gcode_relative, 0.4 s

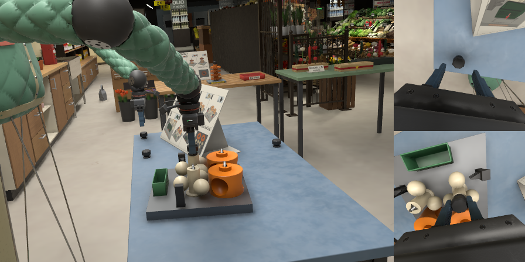R 675 55 955, -1 0 -100, -16 99 0, 35. L 348 628 903, 0 -1 -100, 20 -98 0, 62. Base. Camera 870 -1137 1354, -14 95 -27, 99 12 -8

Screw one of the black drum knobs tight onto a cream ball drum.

T1 G91 G1 X0.0 Y0.0 Z-0.2 A0.1 B-0.5 C-45.4 S29.5
